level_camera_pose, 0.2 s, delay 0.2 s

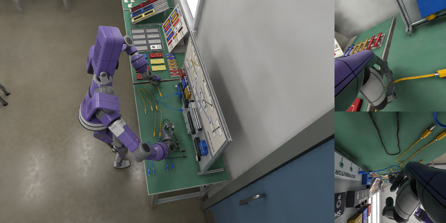R 160 1429 780, 37 -39 84, -43 73 53, 6, tips 18 32 106, 18 62 107, 6 44 74, -10 41 66. L 32 1565 1226, 0 100 0, -76 0 -65, 0, tips 19 -39 107, 22 -52 108, 6 -45 63, -10 -43 56. Base. Camera 1576, 7 85 52, 100 -8 0
R540857445537461584457573553006t500500500i500500500m500500500r500500500 L508891557500600500424500435000t500500500i500500500m500500500r500500500 B500500500

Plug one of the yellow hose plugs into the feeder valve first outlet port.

R540857445537461584457573553007t500499500i501501500m500500501 L507893559500600500424500435000t499493496i498506497m500501501
